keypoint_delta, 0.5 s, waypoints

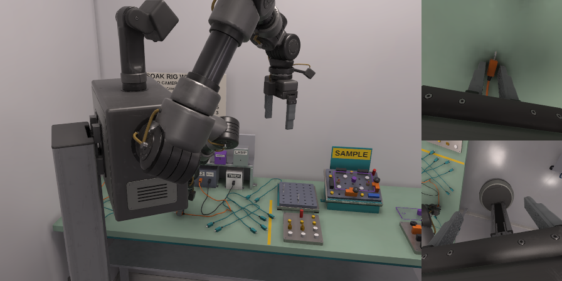R 197 325 1106, 0 100 0, 35 0 -94, 110. L -132 868 1528, -20 98 6, 27 0 96, 23. Base. Camera 883, 0 33 94, 100 0 0

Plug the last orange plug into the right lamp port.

R500500500 L500492499494501478505501522 B500500500
